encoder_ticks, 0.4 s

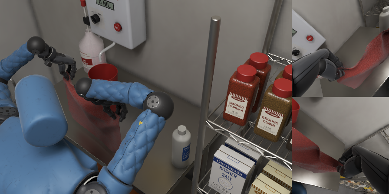R joints 125 5 -93 113 -86 100 -66, 357 12 1220, -10 -12 -99, 97 -23 -7, 0, tips 18 45 121, 25 58 124, 6 60 125, -13 55 122. L joints 69 70 -28 128 87 -101 37, 386 326 1254, -7 2 -100, -97 22 7, 0, tips 17 -40 123, 24 -54 125, 6 -53 125, -13 -48 121. Torso joints 452. Camera -200 -662 2116, 55 49 -68, 64 -77 -4
3465,2108,987,3331,1064,3182,1301,0,18,45,121,25,58,124,6,60,125,-13,55,122,2834,2848,1735,3503,3035,894,2468,0,17,-40,123,24,-54,125,6,-53,125,-13,-48,121,452

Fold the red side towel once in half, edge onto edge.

3465,2108,987,3331,1064,3182,1301,0,20,66,110,24,42,117,6,50,120,-13,54,121,2834,2848,1735,3503,3035,894,2468,0,21,-70,108,22,-36,117,6,-44,119,-12,-48,121,452
